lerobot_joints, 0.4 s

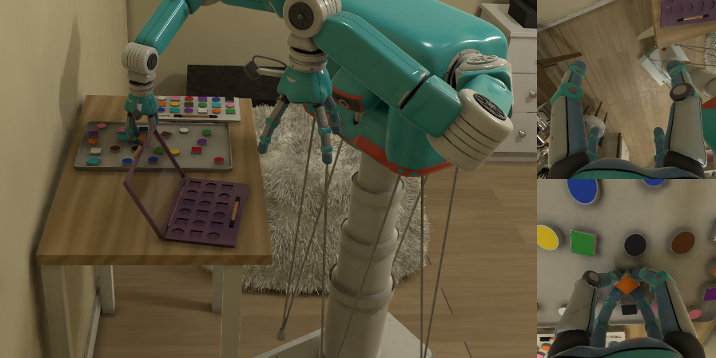R joints 52 81 -74 100 85 -63 108, 407 -455 20, 0 0 -100, 24 -97 0, 24, tips 0 -18 123, 19 0 123, 0 19 124, -18 0 124. L joints 86 59 -46 101 -76 115 -26, 432 242 359, 0 0 -100, 0 -100 0, 126, tips 0 73 123, 73 0 123, 0 -73 123, -73 0 123. Torso joints 454. Base. Camera 1069 1075 911, -49 -70 -52, -84 54 6
{"right_j1.pos": 51.5, "right_j2.pos": 81.1, "right_j3.pos": -74.3, "right_j4.pos": 100.1, "right_j5.pos": 84.6, "right_j6.pos": -63.4, "right_j7.pos": 107.7, "right_grip.pos": 19, "right_thumb_x.pos": 0.0, "right_thumb_y.pos": -17.9, "right_thumb_z.pos": 123.5, "right_index_x.pos": 18.6, "right_index_y.pos": 0.0, "right_index_z.pos": 123.5, "right_middle_x.pos": 0.0, "right_middle_y.pos": 19.1, "right_middle_z.pos": 123.5, "right_ring_x.pos": -18.3, "right_ring_y.pos": 0.0, "right_ring_z.pos": 123.5, "left_j1.pos": 85.9, "left_j2.pos": 59.4, "left_j3.pos": -46.1, "left_j4.pos": 100.5, "left_j5.pos": -76.3, "left_j6.pos": 115.2, "left_j7.pos": -26.0, "left_grip.pos": 100, "left_thumb_x.pos": 0.0, "left_thumb_y.pos": 72.7, "left_thumb_z.pos": 123.1, "left_index_x.pos": 72.8, "left_index_y.pos": 0.0, "left_index_z.pos": 123.1, "left_middle_x.pos": 0.0, "left_middle_y.pos": -72.8, "left_middle_z.pos": 123.1, "left_ring_x.pos": -72.8, "left_ring_y.pos": 0.0, "left_ring_z.pos": 123.1, "t1.pos": 454.5, "forward.pos": 0.0, "left.pos": 0.0, "turn_left.pos": 0.0}

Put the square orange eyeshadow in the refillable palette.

{"right_j1.pos": 53.1, "right_j2.pos": 82.3, "right_j3.pos": -73.5, "right_j4.pos": 110.3, "right_j5.pos": 82.1, "right_j6.pos": -66.4, "right_j7.pos": 113.6, "right_grip.pos": 7, "right_thumb_x.pos": 0.0, "right_thumb_y.pos": -15.9, "right_thumb_z.pos": 121.3, "right_index_x.pos": 14.7, "right_index_y.pos": 0.0, "right_index_z.pos": 121.5, "right_middle_x.pos": 0.0, "right_middle_y.pos": 15.1, "right_middle_z.pos": 121.2, "right_ring_x.pos": -14.3, "right_ring_y.pos": 0.0, "right_ring_z.pos": 121.5, "left_j1.pos": 85.9, "left_j2.pos": 59.4, "left_j3.pos": -46.1, "left_j4.pos": 100.5, "left_j5.pos": -76.3, "left_j6.pos": 115.2, "left_j7.pos": -26.1, "left_grip.pos": 100, "left_thumb_x.pos": 0.0, "left_thumb_y.pos": 72.7, "left_thumb_z.pos": 123.1, "left_index_x.pos": 72.8, "left_index_y.pos": 0.0, "left_index_z.pos": 123.1, "left_middle_x.pos": 0.0, "left_middle_y.pos": -72.8, "left_middle_z.pos": 123.1, "left_ring_x.pos": -72.8, "left_ring_y.pos": 0.0, "left_ring_z.pos": 123.1, "t1.pos": 454.5, "forward.pos": 0.0, "left.pos": 0.0, "turn_left.pos": 0.0}
